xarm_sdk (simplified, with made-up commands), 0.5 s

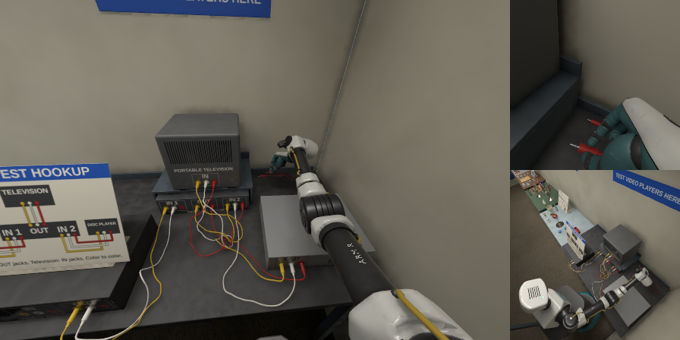R 712 -375 133, 8 45 -89, 98 -18 0, 1, tips 16 34 124, 16 56 125, 7 45 65, -10 43 58, -21 41 52. Base. Head -21 32. Camera 107 -37 628, 75 -31 -58, -36 -93 2
arm.set_servo_cartesian([711.8, -374.8, 133.1, -179.9, -27.0, 79.8])
arm.set_gripper_position(9)
arm.move_thumb(16.0, 34.2, 124.3)
arm.move_index(16.1, 55.8, 125.2)
arm.move_middle(6.8, 44.6, 65.1)
arm.move_ring(-9.8, 42.5, 57.7)
arm.move_little(-21.4, 41.4, 52.3)
base.move(0.0, 0.0, 0.0)
head.move(-21.4, 32.3)

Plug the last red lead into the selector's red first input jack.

arm.set_servo_cartesian([694.0, -368.1, 132.3, -180.2, -26.4, 85.7])
arm.set_gripper_position(0)
arm.move_thumb(15.7, 38.9, 122.9)
arm.move_index(17.0, 50.7, 123.4)
arm.move_middle(6.8, 45.0, 64.7)
arm.move_ring(-9.9, 42.6, 57.6)
arm.move_little(-21.8, 40.9, 52.2)
base.move(0.0, -0.1, 0.0)
